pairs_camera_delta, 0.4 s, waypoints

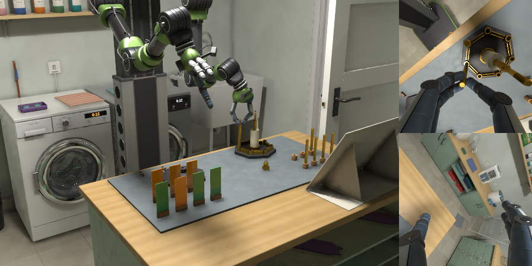R 24 -123 1223, 41 78 -47, -8 -48 -87, 126, tips 0 -75 146, 12 74 147, -12 74 147. L 180 -52 1871, -6 95 32, 99 9 -10, 1, tips 0 9 145, 12 -9 146, -12 -9 147. Base. Camera 1573, -2 -95 -32

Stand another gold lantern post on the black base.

R: position x=+0 y=+0 z=+0 rotation rx=+0.0 ry=+0.0 rz=+0.1 index index_x=+0 index_y=+0 index_z=+0 middle middle_x=+0 middle_y=+0 middle_z=+0 | L: position x=+0 y=+19 z=+7 grip=-1 thumb thumb_x=+0 thumb_y=-4 thumb_z=-1 index index_x=+0 index_y=+3 index_z=-1 middle middle_x=+0 middle_y=+2 middle_z=-1 | base forward=+0 left=+0 turn_left=+0.0
